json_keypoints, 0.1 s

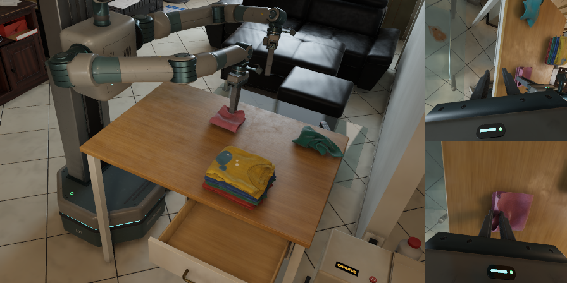R 580 193 795, 5 -23 -97, -3 -97 23, 18. L 641 427 892, 15 -50 -85, 26 -81 52, 36. Base. Camera 1074 -1150 1728, -31 72 -62, 89 45 7
{"right": {"points": [574.1, 220.9, 912.0, 581.0, 211.8, 791.1, 580.0, 175.1, 799.7]}, "left": {"points": [622.6, 487.4, 994.1, 648.2, 404.7, 906.4, 633.8, 450.3, 877.1]}, "base": [0.0, 0.0, 0.000]}

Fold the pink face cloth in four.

{"right": {"points": [574.2, 221.9, 913.5, 581.2, 215.0, 792.2, 580.1, 174.8, 801.4]}, "left": {"points": [622.6, 487.2, 994.2, 648.2, 404.5, 906.6, 633.8, 450.1, 877.3]}}
